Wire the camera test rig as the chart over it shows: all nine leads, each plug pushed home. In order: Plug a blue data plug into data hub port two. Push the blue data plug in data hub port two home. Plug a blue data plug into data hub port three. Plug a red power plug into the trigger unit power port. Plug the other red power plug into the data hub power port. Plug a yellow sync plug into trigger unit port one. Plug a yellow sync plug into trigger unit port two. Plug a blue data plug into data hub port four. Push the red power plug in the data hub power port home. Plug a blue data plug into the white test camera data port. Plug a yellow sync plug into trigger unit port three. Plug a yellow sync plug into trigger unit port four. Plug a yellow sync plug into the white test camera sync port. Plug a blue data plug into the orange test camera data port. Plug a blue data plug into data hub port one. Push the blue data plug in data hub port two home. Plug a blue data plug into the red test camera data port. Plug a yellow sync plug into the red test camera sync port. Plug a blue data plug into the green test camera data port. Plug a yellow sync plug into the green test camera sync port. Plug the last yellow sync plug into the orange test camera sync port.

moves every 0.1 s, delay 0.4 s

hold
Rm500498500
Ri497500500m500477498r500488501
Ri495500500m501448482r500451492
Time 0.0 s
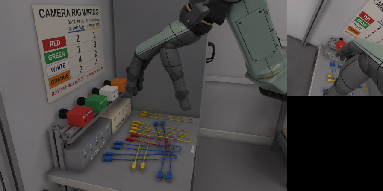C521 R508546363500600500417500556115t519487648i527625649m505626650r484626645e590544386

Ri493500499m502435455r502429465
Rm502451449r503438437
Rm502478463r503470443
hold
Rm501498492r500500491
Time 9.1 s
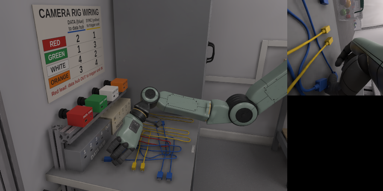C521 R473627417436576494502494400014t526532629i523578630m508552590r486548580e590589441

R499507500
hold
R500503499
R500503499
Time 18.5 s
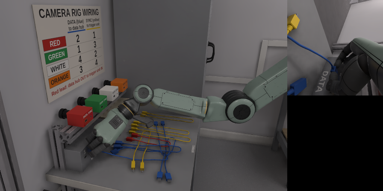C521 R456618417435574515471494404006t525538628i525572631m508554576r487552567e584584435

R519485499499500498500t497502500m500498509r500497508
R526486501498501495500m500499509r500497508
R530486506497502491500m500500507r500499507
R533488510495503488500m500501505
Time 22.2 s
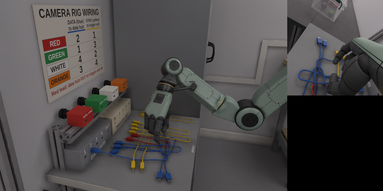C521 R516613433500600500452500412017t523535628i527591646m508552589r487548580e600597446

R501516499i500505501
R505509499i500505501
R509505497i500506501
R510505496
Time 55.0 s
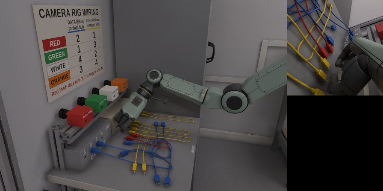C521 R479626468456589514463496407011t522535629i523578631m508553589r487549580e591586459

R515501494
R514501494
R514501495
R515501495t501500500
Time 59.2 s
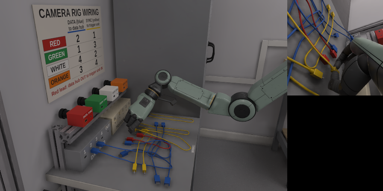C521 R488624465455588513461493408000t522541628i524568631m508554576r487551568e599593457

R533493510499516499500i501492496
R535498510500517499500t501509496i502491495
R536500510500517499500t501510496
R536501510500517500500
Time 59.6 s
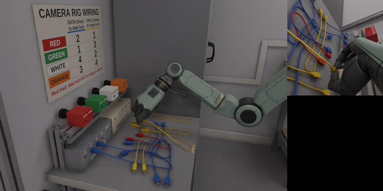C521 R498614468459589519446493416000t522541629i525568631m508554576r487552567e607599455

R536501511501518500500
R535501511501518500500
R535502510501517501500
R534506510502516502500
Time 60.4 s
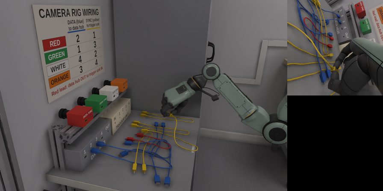C521 R530613478473589537411491455000t522542628i526568631m508554576r487552568e633613445

R514520504502507501500
R508517502501504501500
R503515500t501506497i500493496r500500499
R501510500t501503499i500496498
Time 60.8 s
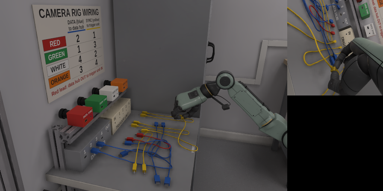C521 R543620482479587544404489475000t522542628i526568631m508554576r487552568e649617438

hold
R500501500501500500500
Rt500504498
hold
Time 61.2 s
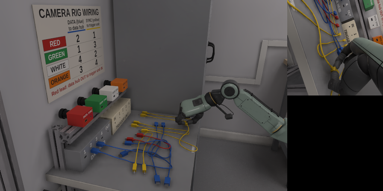C521 R547628483481586546402488481000t522542628i525568631m508554576r487552568e657617434

hold
Rt500502499i500498499
Rt501500500i500499500
Rt500499500i500501500
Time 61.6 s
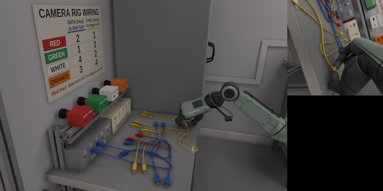C521 R547629483481586547402489481000t523541629i525568631m508554576r487552567e658617434

hold
Rt500499500i500501500
Rt500499500i500501500
Rt500495500i499506499m500500501r500500501
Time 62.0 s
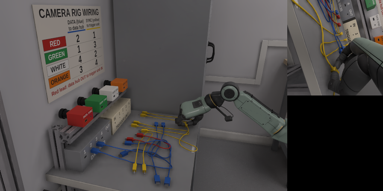C521 R547629483481586547402489481001t522541629i525568631m508554576r487552567e658617434

Rt500495500i499507499m500499506r500498506
Rt500497500m500498509r500497509
Rt500501500i500502500m500498509r500498509
Rm500500507r500499507
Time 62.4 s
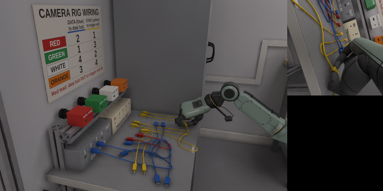C521 R547629483481586547402489481003t522539629i525569631m508554576r487552567e658617434

R500499500m500501505
R500497500
R500494500m500500502r500500501
R499488500499501500500r500500501
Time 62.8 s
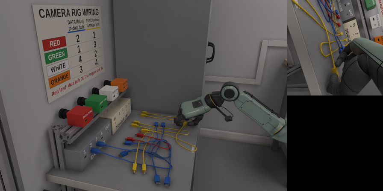C521 R547629483481586547402489481009t522535629i524576630m508552584r487549575e658617434

R497482499498503501500
R492477496497507505500
R485472491495513509500
R480471489493518512500
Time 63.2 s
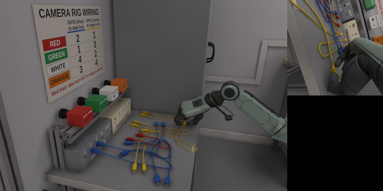C521 R547627483481586547402488481008t522537629i524576630m508553589r487548579e657617434

R477472488492521514500
R475477486491522514500
R475484486490522514500
R475491486490523515500
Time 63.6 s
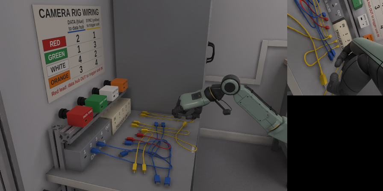C521 R544617481480587545402481494008t522537629i524576630m508552589r487548580e653617435

R475496486490523514500
R475499486490522514500
R474500486489523513500
R474500486488524513500
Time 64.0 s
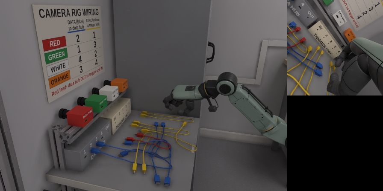C521 R533607475476588540412463530008t522537629i524576630m508552589r487548580e645616435

R474500486488524513500
R473501486487524513500
R472503485487525513500
R472504485486525512500
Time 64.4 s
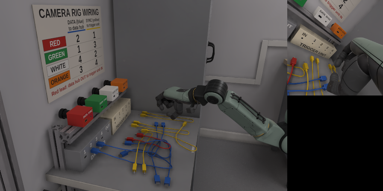C521 R521606469471589535438454564008t522537629i524576630m508552589r487548580e634614432

R474507486486524511500
R476510487487522510500
R483515490491516507500
R490519495494509504500
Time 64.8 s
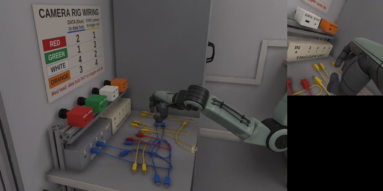C521 R509607462465589530477461589008t522537629i524576630m508552589r487548580e617608428

R496515498496504502500
hold
R500500500
hold
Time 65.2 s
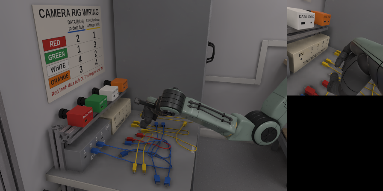C521 R499612457461588527513477596008t522537629i524576630m508552589r487548580e601598424

Rt500499500i499501500
R498501501496504498500
R496503501492509496500
R495503501490512495500t500499500
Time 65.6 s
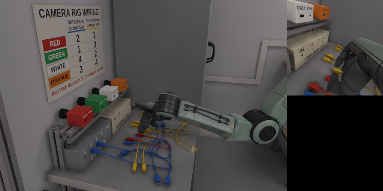C521 R497616456461588525517480597008t522537629i524576630m508552589r487548580e600598424

R496504501489512494500
R493506503491510495500
R489509507494506497500
R485512511497503498500
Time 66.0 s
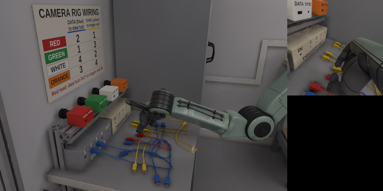C521 R497617456466592521525487596009t522536629i523577630m508552589r487548580e596594424

R482513513498501500500
R481512512498500501500
R482511510497499501500
R488512506
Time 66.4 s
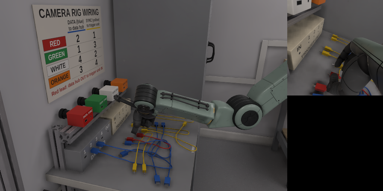C521 R493621458474596515537496593010t522536629i523577630m508552589r487548580e586585426

R495513502499500501500
R503509498
R509503496
R514501495
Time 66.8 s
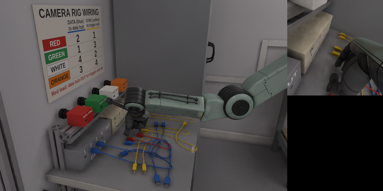C521 R485626463475596512538499593010t522536629i523577630m508552589r487548580e579577429

R516500495
R516500495t499500500
R516501495
R516501495500500500500
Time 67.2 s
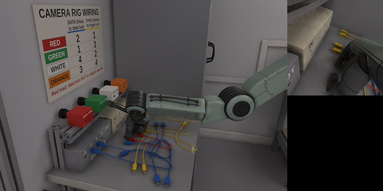C521 R487629462474596511538500593010t523536629i523577630m508552589r487548580e580578429

R516501494
R516500494
R515500495
R509499497
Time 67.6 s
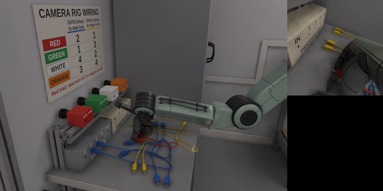C521 R494629460473596511538500593010t522536629i523577630m508552589r487548580e586586428

R501497500
R494499502502500499500
R490501503503500499500
R492502502502500499500
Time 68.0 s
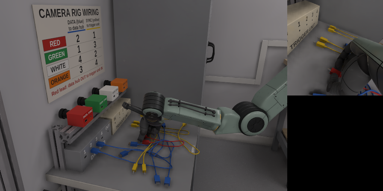C521 R501629457473596511538500593010t522536629i523577630m508552589r487548580e592591427

R497504501
R500503501
hold
R500501500
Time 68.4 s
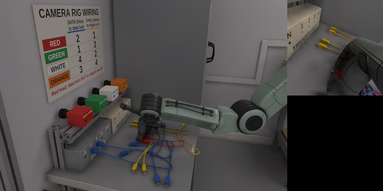C521 R498629458474596514538497593010t522536629i523577630m508552589r487548580e590590427

hold
hold
hold
R504500497t500501500i500499500
